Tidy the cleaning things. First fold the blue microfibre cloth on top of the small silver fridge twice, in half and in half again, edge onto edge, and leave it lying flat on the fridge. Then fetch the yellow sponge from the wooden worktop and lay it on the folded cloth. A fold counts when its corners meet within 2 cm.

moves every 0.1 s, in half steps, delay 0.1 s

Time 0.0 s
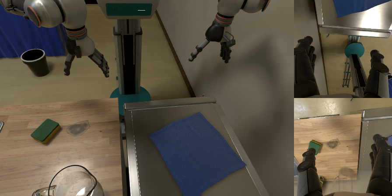C548 R447608374500600500599500516126t500425645i523574647m500574647r477574647e378561420 L569602400500600500401500484126t500576645i523426647m500426647r477426647e610556471

hold
Li500498499r500498499
Li500490495r500490495
Li500486493r500486493
Li500480489r500480489
Li500485491r500485491
Li500487491r500487491
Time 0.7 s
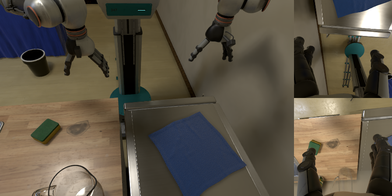C548 R447608374500600500599500516126t500425645i523574647m500574647r477574647e378561420 L569602400500600500401500484126t500576645i523408638m500426647r477408638e610556471

Li500491493r500491493
hold
hold
Ri500503499r500503499
Ri500511495r500511495
Ri500517491r500517491
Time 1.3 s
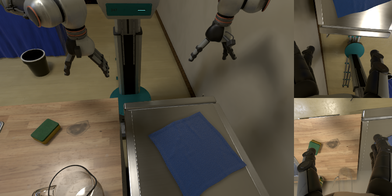C548 R447608374500600500599500516126t500425645i523575646m500574647r477575646e378561420 L569602400500600500401500484126t500576645i523399630m500426647r477399630e610556471

Ri500519489r500519489
Ri500516489r500516489
Ri500512491r500512491
Ri500508493r500508493
Ri500505496r500505496
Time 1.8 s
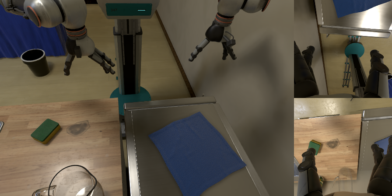C548 R447608374500600500599500516126t500424645i523599632m500574647r477599632e378561420 L569602400500600500401500484126t500576645i523399630m500426647r477399630e610556471

hold
B505500502
B518500508
B533500515
B545500520
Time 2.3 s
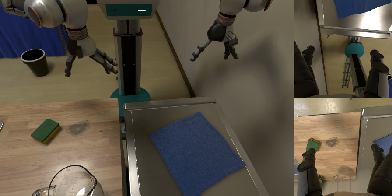C548 R450607370500600499598500518126t500424645i523603629m500574647r477603629e380561415 L572600398500600499402500482126t500576645i523399630m500426647r477399630e612556469

B550499522
B547498521
B536498516
B520498509
hold
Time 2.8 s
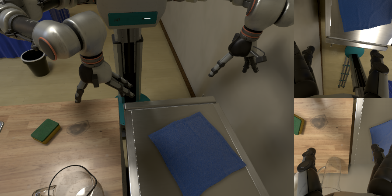C548 R467609343500600501597500525126t500424645i523603629m500574647r477603629e393561385 L586603379500600501403500475126t500576645i523399630m500426647r477399630e620556456

hold
hold
hold
hold
hold
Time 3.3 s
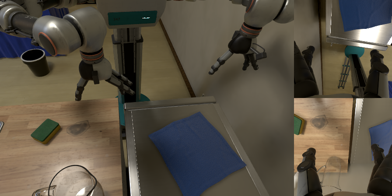C548 R466608344500600500597500525126t500424645i523603629m500574647r477603629e394561383 L586601381500600500403500475126t500576645i523399630m500426647r477399630e620556455

hold
hold
hold
hold
R519518497498498499500t500505500m500495500 L497520495498498499500t500495500m500505500
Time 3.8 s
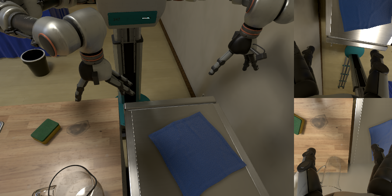C548 R466608344500600500597500525126t500424645i523603629m500574647r477603629e394561383 L586601381500600500403500475126t500576645i523399630m500426647r477399630e620556455

R540536498496494499500t500510500m500490500 L494540492498494499500t500490500m500511500
R560550501497490497500t500511500m500489500 L490556491497490497500t500489500m500512500
R574560501495488497500t500510499m500489499 L488568489495488497500t500490499m500511499
R579568500493488496500t500508499m500489499 L487576486495488497500t500492500m500511500
R582570501491488496500t500507500m500489500 L485580486495488497500t500493500m500511500
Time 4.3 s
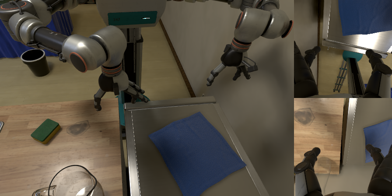C548 R481620344502600496595499533104t500437645i523603629m500559647r477603629e403566381 L584615378502600497406501467104t500563645i523399630m500441647r477399630e620561454

R582570501491486494500t500506500m500488500 L483578485493488496500t500494500m500512500
R582572501493486494500t500507500m500487500 L483578487492488498500t500494500m500512500
R582572501493488496500t500508500m500488500 L485578488492486498500t500493499m500512500
R584570501491488496500t500508500m500488500 L487578486493486496500t500492499m500512500
R585570499491486496500t500509500m500488500 L485580486493488496500t500491500m500512500
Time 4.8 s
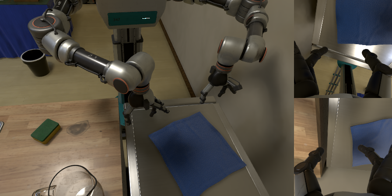C548 R504640344507599490590498544077t500447645i523603629m500541647r477603629e421576380 L579638374506599492411502455077t500554645i523399630m500459647r477399630e618570450

R583570499491486494500t500509500m500495500 L485578486493488496500t500491500m500505500e486526484
R576566501491488494500t500510500m500495500 L487572488495488497500t500490500m500505500
R566558501493490496500t500509500m500496500 L486562490494490498500t500490500m500504500
R552544499495492497500t500509500 L490546491494492498500t500491500
R535530499495494497500t500511500m500498500 L495532495496494499500t500493500m500501500
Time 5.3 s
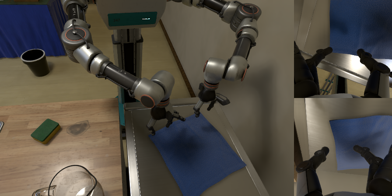C548 R525658344512598486584498554055t500459645i523603629m500531647r477603629e441587385 L575658370510599488416502446054t500541645i523399630m500469647r477399630e614578445

R516514500t500507499i500498502m500487497r500498502 L497516497t500492499i500500499m500514497r500500499
Rt500501500i500500501m500499500r500500501 Lt500498500i500499499m500501500r500499499
Rt500502499m500501500 Lt500498500m500499500
Rt500503500m500506501 Lt500497500i500496496m500494501r500496496
R501504498t500503500 L502504501i500497497r500497497
